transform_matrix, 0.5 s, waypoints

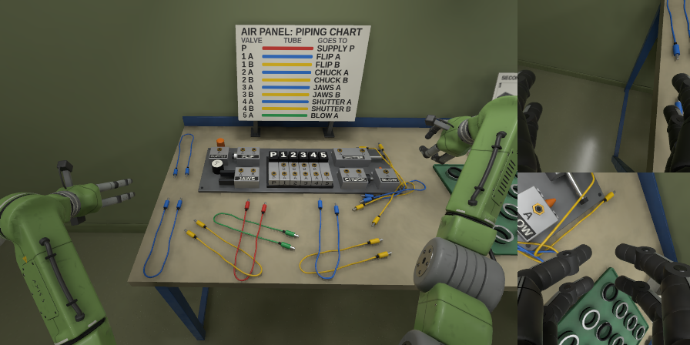R 667 -492 178, 63 -11 -77, 66 -45 60, 22, tips 18 -19 146, 18 19 146, -18 19 146, -18 -19 147. L 540 419 121, 75 15 -64, 20 -98 0, 126, tips 18 74 147, 18 -74 147, -18 -74 147, -18 74 147. Base. Head 0 46. Camera 114 -1 635, 70 0 -72, 0 -100 0
right matrix: 0.414 0.658 0.629 0.667 0.885 -0.453 -0.108 -0.492 0.214 0.601 -0.770 0.178; gripper: 0.022; thumb: 0.018 -0.019 0.146; index: 0.018 0.019 0.146; middle: -0.018 0.019 0.146; ring: -0.018 -0.019 0.147
left matrix: 0.632 0.198 0.749 0.540 0.125 -0.980 0.154 0.419 0.765 -0.004 -0.644 0.121; gripper: 0.126; thumb: 0.018 0.074 0.147; index: 0.018 -0.074 0.147; middle: -0.018 -0.074 0.147; ring: -0.018 0.074 0.147
base: 0.000 0.000 0.000
head: 0.000 0.798

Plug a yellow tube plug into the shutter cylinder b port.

right matrix: 0.645 0.312 0.698 0.625 0.490 -0.869 -0.064 -0.538 0.586 0.383 -0.714 0.175
left matrix: 0.632 0.198 0.749 0.540 0.125 -0.980 0.154 0.419 0.765 -0.003 -0.644 0.121
